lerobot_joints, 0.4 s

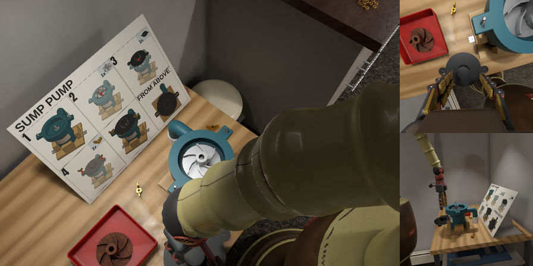R joints -44 3 44 111 -2 22 46, 321 276 132, 1 -1 -100, 0 -100 1, 72. Torso joints 259. Camera 208 336 942, 36 -25 -90, -59 -81 -1
{"j1.pos": -43.9, "j2.pos": 2.7, "j3.pos": 43.8, "j4.pos": 111.0, "j5.pos": -1.8, "j6.pos": 22.5, "j7.pos": 45.6, "grip.pos": 55, "t1.pos": 258.9}

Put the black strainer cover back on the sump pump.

{"j1.pos": -45.9, "j2.pos": 8.0, "j3.pos": 47.6, "j4.pos": 108.3, "j5.pos": -0.1, "j6.pos": 15.9, "j7.pos": 45.9, "grip.pos": 55, "t1.pos": 258.9}
